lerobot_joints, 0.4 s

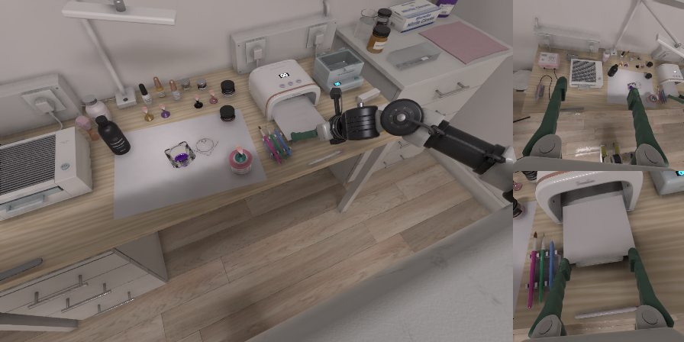R joints 45 51 -28 102 -37 -44 -100, 642 -424 32, 65 0 -76, 0 -100 0, 118. L joints 28 109 34 132 -62 5 -38, 542 404 496, 71 -17 -68, -15 -98 8, 124. Torso joints 421. Camera 194 -28 648, 51 -22 -83, -40 -92 0
{"right_j1.pos": 45.3, "right_j2.pos": 51.3, "right_j3.pos": -27.9, "right_j4.pos": 102.3, "right_j5.pos": -36.5, "right_j6.pos": -44.4, "right_j7.pos": -99.9, "right_grip.pos": 95, "left_j1.pos": 28.3, "left_j2.pos": 109.3, "left_j3.pos": 34.2, "left_j4.pos": 131.9, "left_j5.pos": -62.1, "left_j6.pos": 5.2, "left_j7.pos": -37.7, "left_grip.pos": 100, "t1.pos": 421.0}

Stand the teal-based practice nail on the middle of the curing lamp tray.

{"right_j1.pos": 49.3, "right_j2.pos": 53.1, "right_j3.pos": -24.7, "right_j4.pos": 112.0, "right_j5.pos": -53.3, "right_j6.pos": -49.0, "right_j7.pos": -84.4, "right_grip.pos": 95, "left_j1.pos": 28.3, "left_j2.pos": 109.3, "left_j3.pos": 34.2, "left_j4.pos": 131.8, "left_j5.pos": -62.1, "left_j6.pos": 5.2, "left_j7.pos": -37.7, "left_grip.pos": 100, "t1.pos": 421.0}
